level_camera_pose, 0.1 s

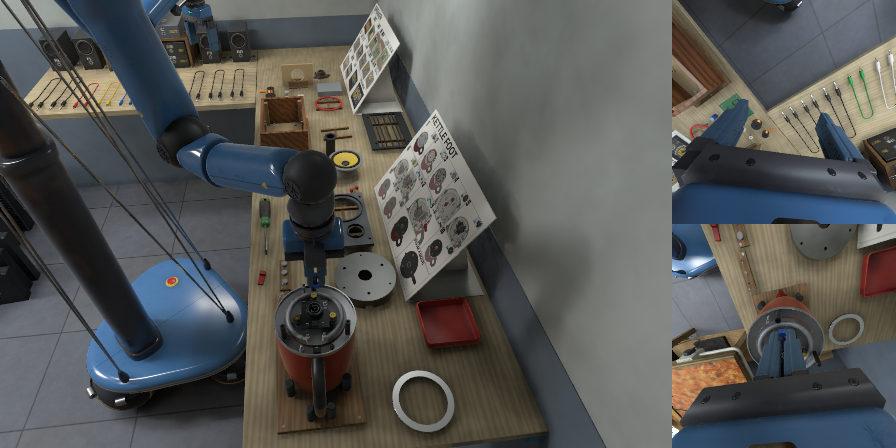R -36 591 464, 0 100 0, 100 0 8, 9. L -447 571 1438, 0 100 0, -80 0 60, 94. Base. Camera 841, 0 70 71, 100 0 0
R491648366500600500600500508009 L388643610500600500420500560094 B500500500

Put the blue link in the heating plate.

R493649354500600500600500508000 L388643609
